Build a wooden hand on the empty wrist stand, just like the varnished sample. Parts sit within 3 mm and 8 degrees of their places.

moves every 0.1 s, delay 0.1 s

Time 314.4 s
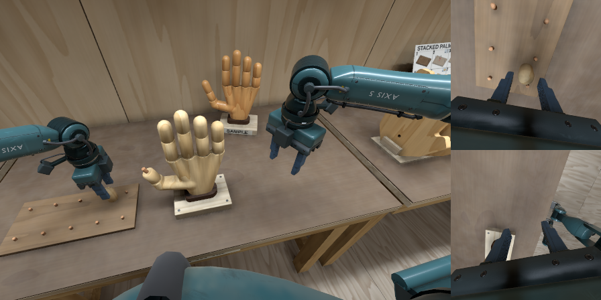C544 R537595333500600502562501421056e606542304 L413632337500600500478500598045e387547274

L501517500
L500509500
hold
L500500500
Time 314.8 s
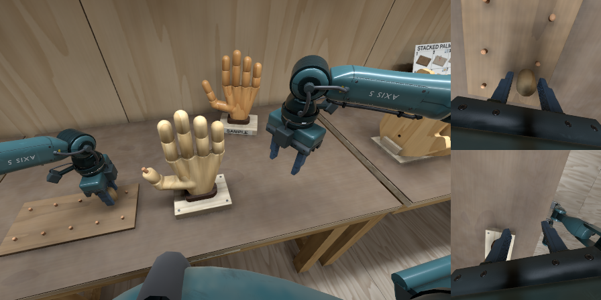C544 R537595333500600502562501421056e606542304 L413638337500600500478500598045e388549275

L500500500500500500460
L500500500500500500460
L500500500500500500460
hold
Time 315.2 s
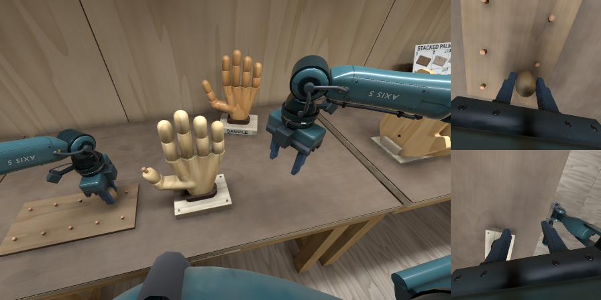C544 R537595333500600502562501421056e606542304 L413638337500600500478500598031e388549275

hold
hold
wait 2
L501491500
L504480499501500499500
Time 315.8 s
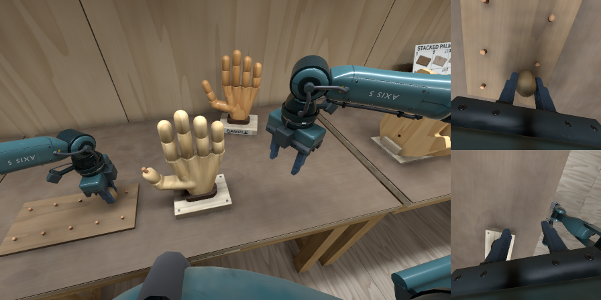C544 R537595333500600502562501421056e606542304 L413637337500600500478500598030e387548274

L513469497501500496500
L524461496501500492500
L530457495502500490500
L532456495502500489500
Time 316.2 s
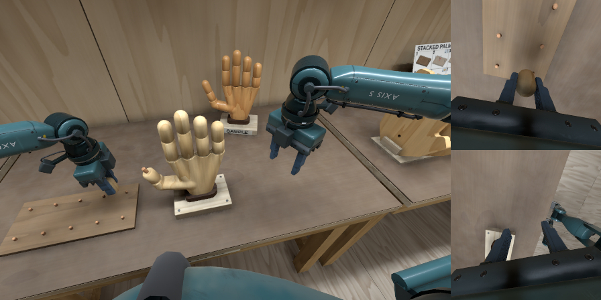C544 R537595333500600502562501421056e606542304 L422621336510599503478499598030e384542270

L533454495502500488500e495484493
L533454494502501489500e496483493
L533453494502501489500
L531456495502500489500
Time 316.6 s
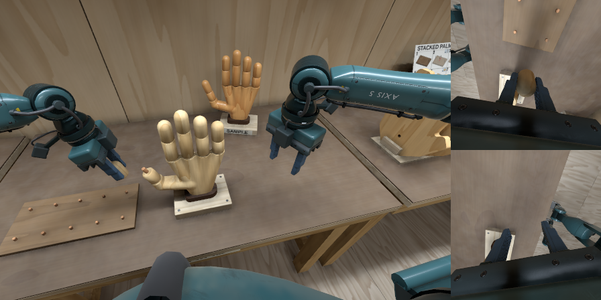C544 R537595333500600502562501421056e606542304 L437600333527596506479500598030e381535267

L526467496502500491500
L520479497501500493500
L515495499
L510506500500500498500
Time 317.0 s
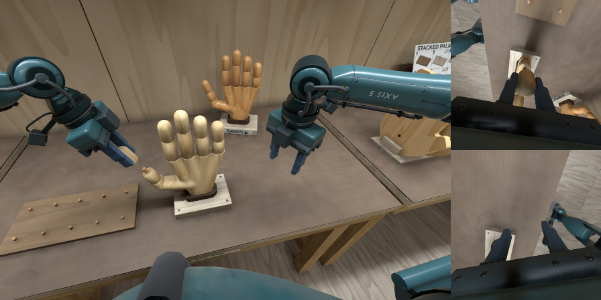C544 R537595333500600502562501421056e606542305 L447590332536593508479500598030e382533267

L504507500
L500503500
hold
hold
L501506501
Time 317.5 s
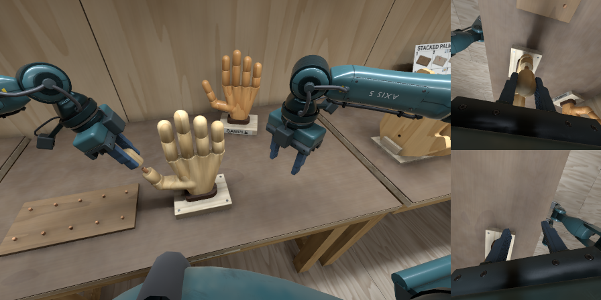C544 R537595333500600502562501421056e606542304 L448592332537593508479500598030e382534267

L502511501
L503511501
L503509501
L503507500
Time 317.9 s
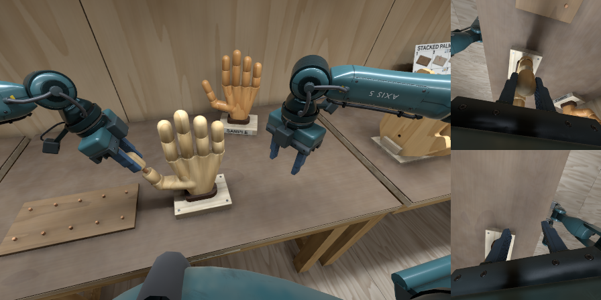C544 R537595333500600502562501421056e606542304 L449596332537593508479500598030e382536268

L503507500
hold
hold
hold
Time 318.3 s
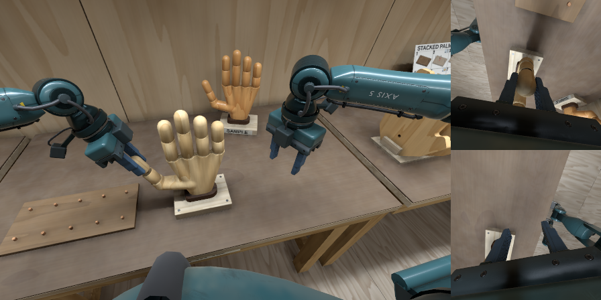C544 R537595333500600502562501421056e606542304 L450598332537593508479500598030e383536269

L502501501
L503502501
L503502501
L501502501
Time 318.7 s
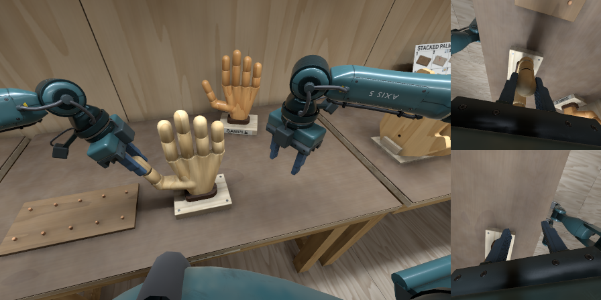C544 R537595333500600502562501421056e606542304 L451599332537593508479500598030e383536270

L499503500
L499503499
L499502499
hold
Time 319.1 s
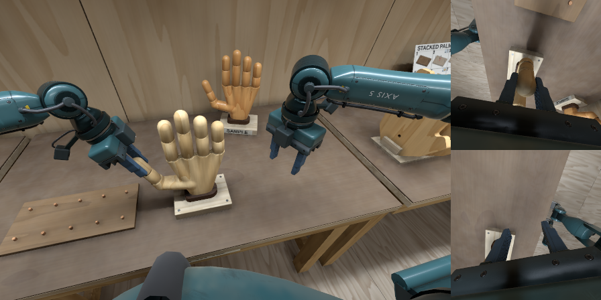C544 R537595333500600502562501421056e606542304 L450600332537593508479500598030e383537269

hold
hold
L500500500500500500515
hold
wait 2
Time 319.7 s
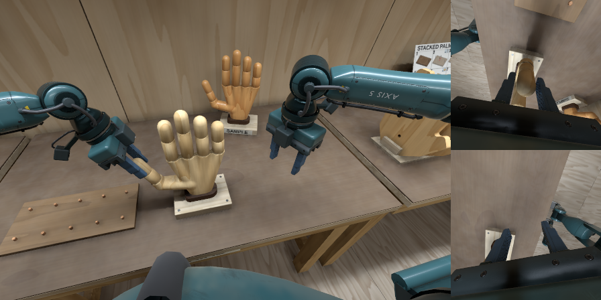C544 R537595333500600502562501421056e606542304 L450600332537593508479500598045e383537269

hold
hold
L497492500
L493482499
L489472498
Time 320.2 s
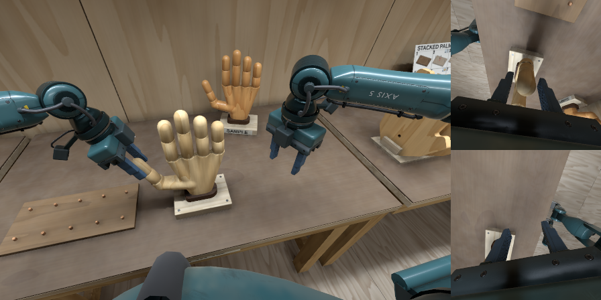C544 R537595333500600502562501421056e606542304 L449597332537593508479500598045e382536268

L487464497
L485461497
L485462497
L489471497
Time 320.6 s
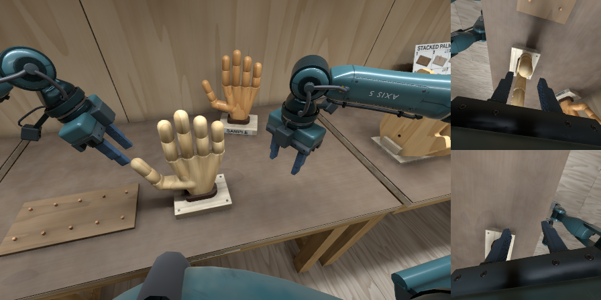C544 R537595333500600502562501421056e606542304 L443582331537593508479500598045e380530264

L493480497e499489495
L496491499
hold
L500501500
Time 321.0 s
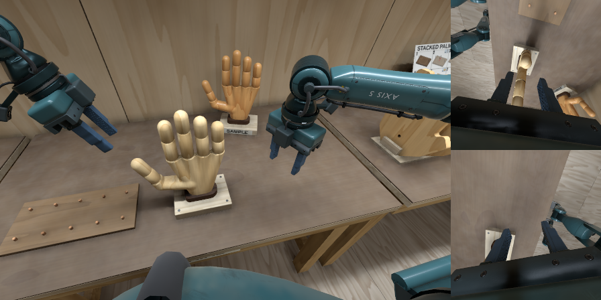C544 R537595333500600502562501421056e606542304 L440574330537593508479500598045e379527262

hold
hold
hold
hold
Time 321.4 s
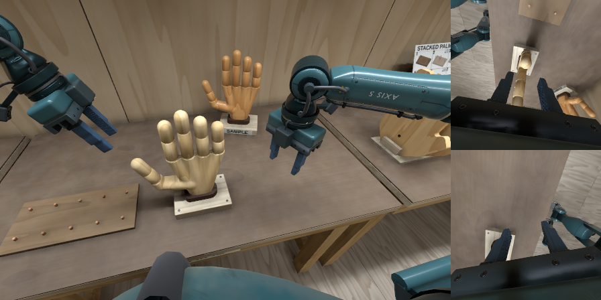C544 R537595333500600502562501421056e606542304 L440575330537593508479500598045e379527262

hold
hold
hold
hold
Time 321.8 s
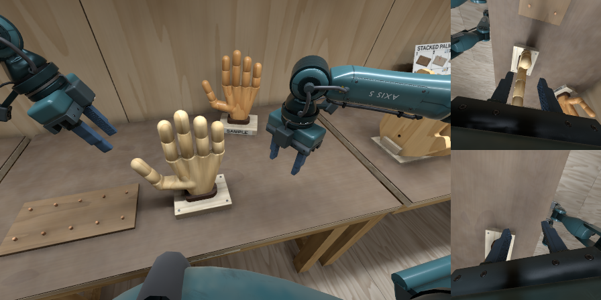C544 R537595333500600502562501421056e606542304 L440575330537593508479500598045e379527262

done
